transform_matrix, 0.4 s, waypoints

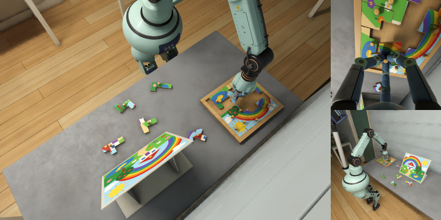R 508 21 86, -1 0 -100, 95 -30 0, 7, tips 0 -12 146, 10 6 146, -10 5 146. Base. Camera 679 -517 932, -34 25 -91, 63 78 -2
matrix: 0.300 0.954 -0.006 0.508 0.954 -0.300 -0.004 0.021 -0.005 -0.005 -1.000 0.086; gripper: 0.007; thumb: 0.000 -0.012 0.146; index: 0.010 0.006 0.146; middle: -0.010 0.005 0.146
base: 0.000 0.000 0.000

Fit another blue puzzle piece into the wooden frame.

matrix: 0.567 0.823 0.001 0.562 0.823 -0.567 -0.004 0.119 -0.003 0.003 -1.000 0.083; gripper: 0.000; thumb: 0.000 -0.007 0.144; index: 0.004 0.002 0.143; middle: -0.005 0.001 0.143
